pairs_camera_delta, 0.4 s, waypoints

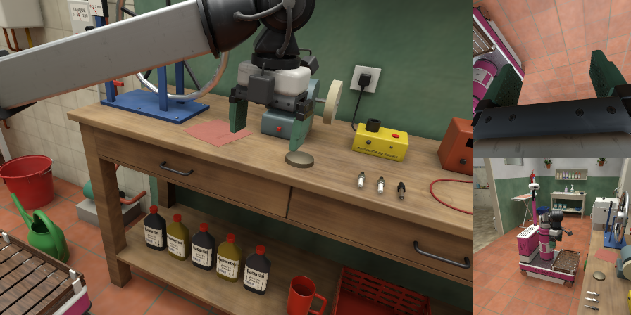R 48 -42 471, -7 88 47, 85 30 -44, 94. Camera 379, 7 -88 -48

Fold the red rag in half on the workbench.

position x=-35 y=-37 z=+163 rotation rx=+0.0 ry=+2.6 rz=+1.5
